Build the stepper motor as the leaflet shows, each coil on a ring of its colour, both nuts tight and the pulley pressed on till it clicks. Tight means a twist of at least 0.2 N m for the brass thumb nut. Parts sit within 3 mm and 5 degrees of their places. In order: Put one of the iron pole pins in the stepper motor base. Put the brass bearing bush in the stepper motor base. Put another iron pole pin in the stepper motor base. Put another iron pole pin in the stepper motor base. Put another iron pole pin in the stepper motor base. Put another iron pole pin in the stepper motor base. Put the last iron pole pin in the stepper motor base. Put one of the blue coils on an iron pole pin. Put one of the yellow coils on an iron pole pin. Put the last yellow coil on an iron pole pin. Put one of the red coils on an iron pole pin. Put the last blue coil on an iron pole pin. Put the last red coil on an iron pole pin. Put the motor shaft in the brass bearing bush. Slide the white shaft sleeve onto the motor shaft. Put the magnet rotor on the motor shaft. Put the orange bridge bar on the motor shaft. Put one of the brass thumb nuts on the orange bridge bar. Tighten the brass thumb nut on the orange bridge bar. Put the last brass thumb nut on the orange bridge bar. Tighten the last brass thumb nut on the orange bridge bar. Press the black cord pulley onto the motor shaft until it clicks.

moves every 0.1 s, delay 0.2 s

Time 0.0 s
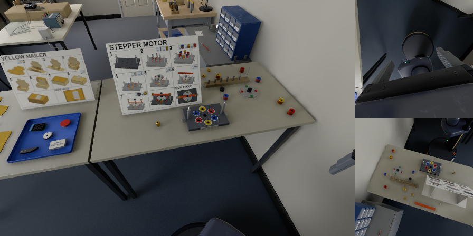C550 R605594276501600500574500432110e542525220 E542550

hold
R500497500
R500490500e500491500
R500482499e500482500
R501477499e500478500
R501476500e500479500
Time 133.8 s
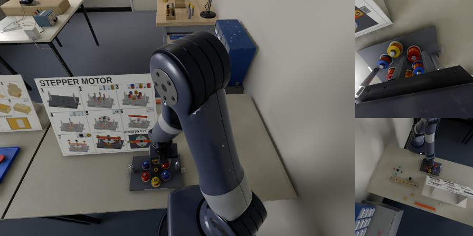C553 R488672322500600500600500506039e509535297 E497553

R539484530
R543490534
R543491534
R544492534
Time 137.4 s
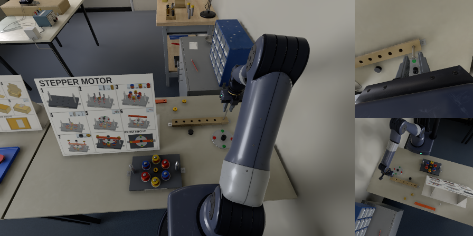C553 R568666386500600500600500506024e552550325 E497553

R500506499
hold
R500500499
R500500499500500500476
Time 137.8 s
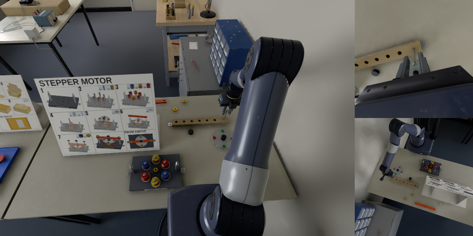C553 R568670386500600500600500506024e552552327 E497553

hold
hold
hold
hold
hold
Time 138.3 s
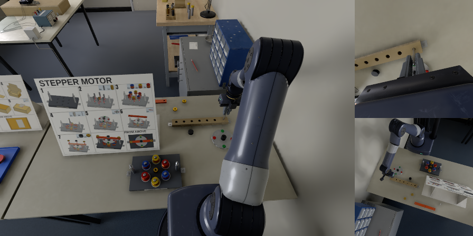C553 R568670386500600500600500506007e552552327 E497553

R500497499
R500489499
R499479498
R493471493
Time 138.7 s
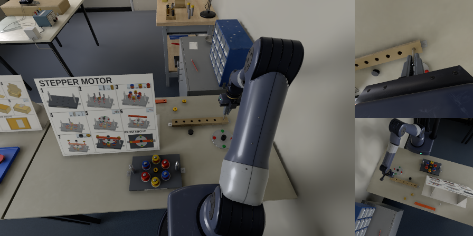C553 R568668386500600500600500506007e552551326 E497553

R484470486
R472479477
R463490470
R461495467
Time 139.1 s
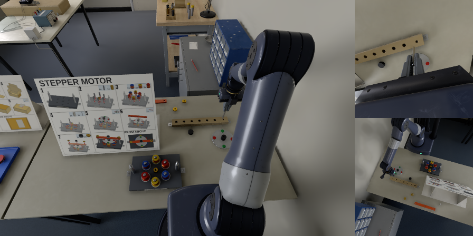C553 R561657380500600500600500506007e547543317 E497553

R461495466
R460495466
R460496467
R461496468
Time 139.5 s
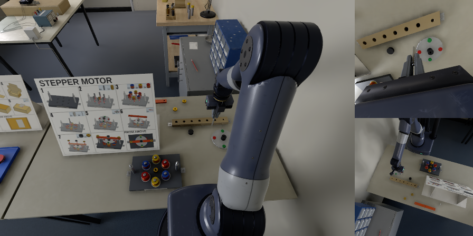C553 R543655366500600500600499506007e539535307 E497553

R460496466
R460495466
R460495467
R461496468
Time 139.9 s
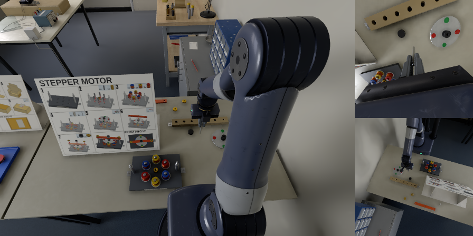C553 R525654352500600501600499506007e532531297 E497553

R461496468
R461495467
R461495468
R461496468
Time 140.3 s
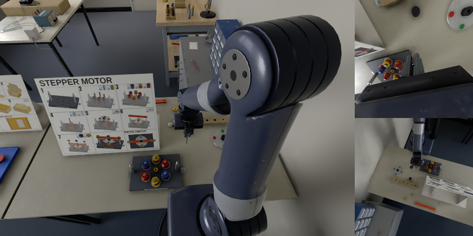C553 R508652339500600501600500506007e527528288 E497553

R460496468
R461497468
R461498469
R465505472
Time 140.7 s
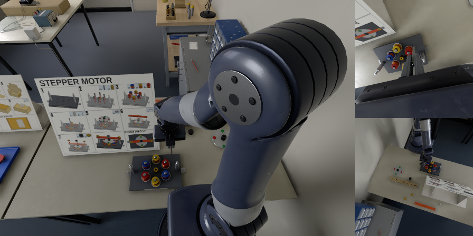C553 R490650325500600501600500506007e523527281 E497553

R469512475499500500500
R480517484
R491517494
R498513498
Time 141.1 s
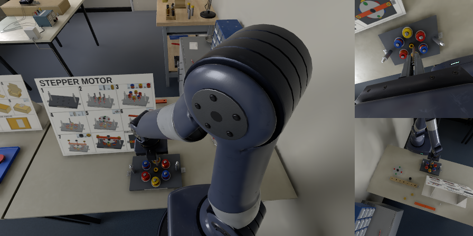C553 R477655314501600500600499506007e515528281 E497553

R500507500
hold
hold
hold
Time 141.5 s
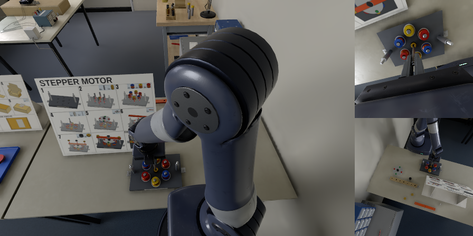C553 R476659314500600500600500506007e512530283 E497553

hold
hold
hold
R502500500
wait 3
R500503500
R500507500
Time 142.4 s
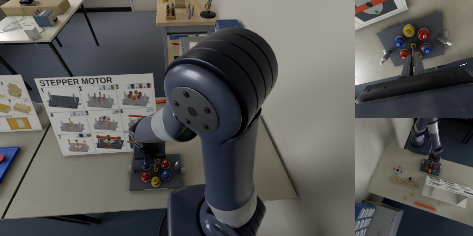C553 R476659314500600500600500506007e512530283 E497553

R500509500
R500509500
R501509500
R501511500
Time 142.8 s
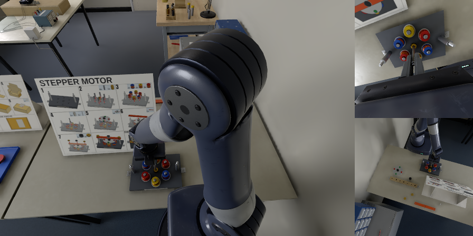C553 R476662314500600500600500506007e509531286 E497553

R501513500
R501513500
R501510500
R501505500
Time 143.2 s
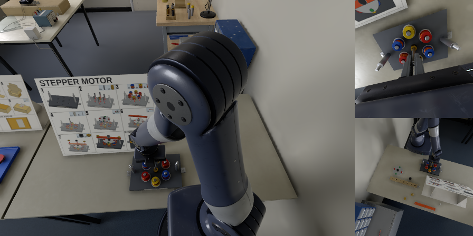C553 R476667314500600500600500506007e505534289 E497553

hold
hold
R501500499501500500510
hold
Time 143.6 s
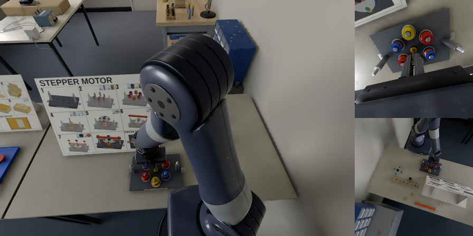C553 R476670314500600500600500506007e504534290 E497553

R501499500
hold
R501498500
R501488500
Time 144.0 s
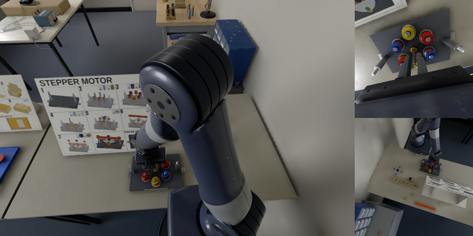C553 R476670314500600500600500506017e504534290 E497553

R501477500
R502465503
R504461509501498500500
R510469526504493501500
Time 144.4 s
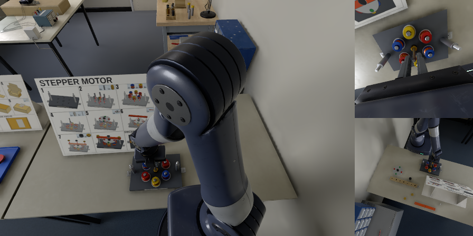C553 R476663314500600500600500506017e511530285 E497553

R515483542507490501515
R517493552509488502500
R518500554510487502500
R518503554510487502500
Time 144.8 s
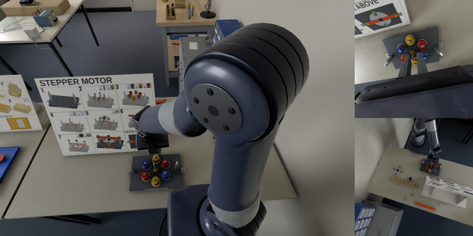C553 R480651328498600508599500517024e519528284 E497553

R518503556510487503500
R518502555510487504500
R518502554510487504500
R517502555510486504500
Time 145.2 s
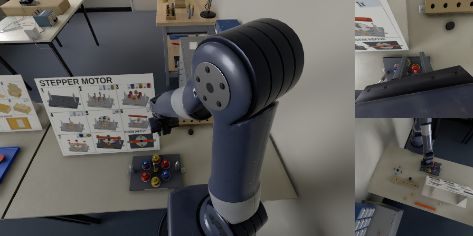C553 R488652351491597521594501535032e521530293 E497553

R517502555509486505500
R517502554509487506500
R517501554509488506500
R516501552509488506500
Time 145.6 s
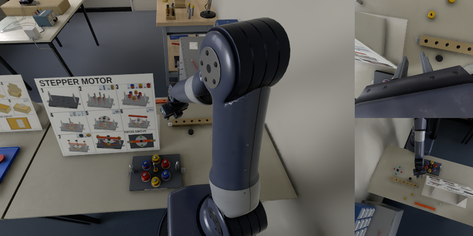C553 R496653375480593530584501554032e525535305 E497553

R515501553508487506500
R511501554508486507500
R503501554508485508500
R488500549508486508500
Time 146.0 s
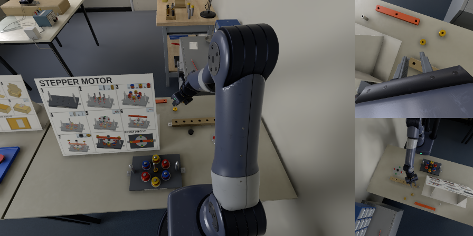C553 R503653398465587536572500569032e531544320 E497553

R472500542507487508500
R457500530505490507500
R448500518503492505500
R443499510503494504500
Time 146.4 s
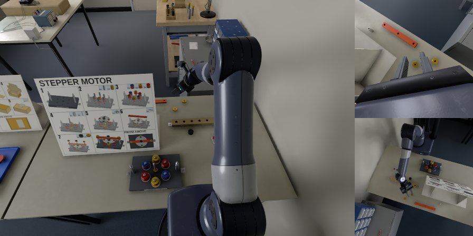C553 R496654418449578536557500582032e530556332 E497553

R443500506502496504500
R444502504502496503500
R446506503502496503500
R453516503502496503500
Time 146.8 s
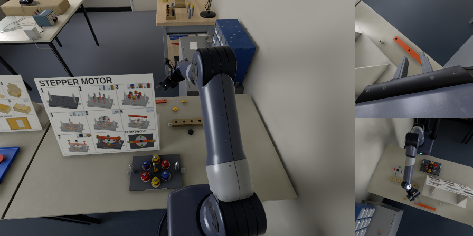C553 R472654424441574533550500587032e519564336 E497553

R464526502501497503500
R479529501
R492524499
R499515499
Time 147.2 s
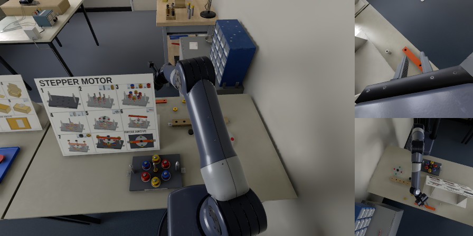C553 R453663425437571531545501589032e511575340 E497553

R501508499
hold
hold
R501499499
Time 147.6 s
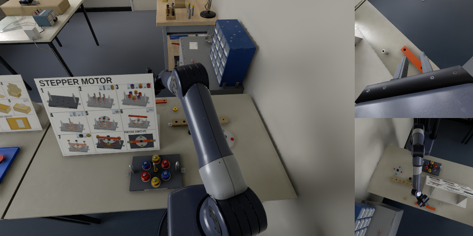C553 R452669426437571532545500589032e510578341 E497553

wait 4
R501498498
hold
hold
hold
R509496492499498501504
R519493484497496502500
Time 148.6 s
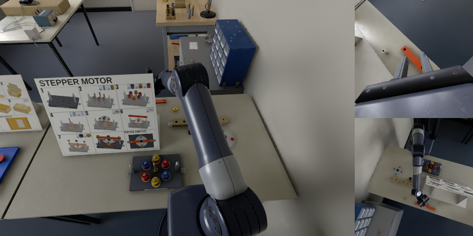C553 R452669425437571532545500589032e510577341 E497553

R531489477494495503500
R538488471492493504500
R542487467492492504500
R543486466492492504500
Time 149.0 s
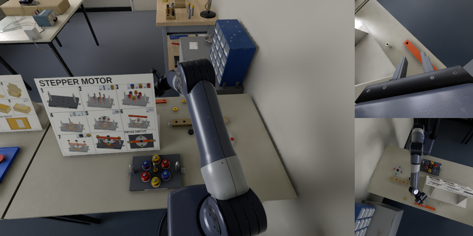C553 R461666418433570523540508591036e518570340 E497553

R542486465491492505500
R543486465491491505500
R544485466491491505500
R544485465491491505500
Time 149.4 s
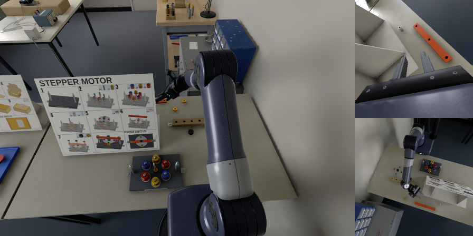C553 R479661403426567507528521594036e530562337 E497553

R543485465491491505500
R544485465491491504500
R544486466491492504500
R543486466491492505500
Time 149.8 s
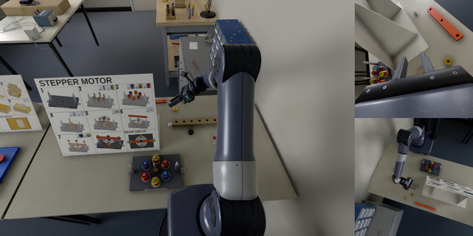C553 R498654388422561489514534593036e541558334 E497553

R542488467492491505500
R539491470493492504500
R530498476494494503500
R520504483495495502500
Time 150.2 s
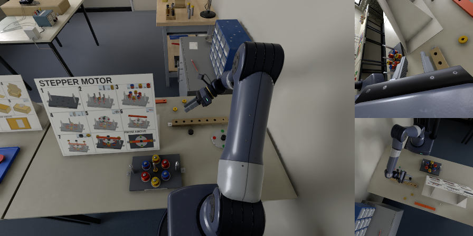C553 R516649374420554473500545589036e551557331 E497553

R510507491
R504505496
hold
hold
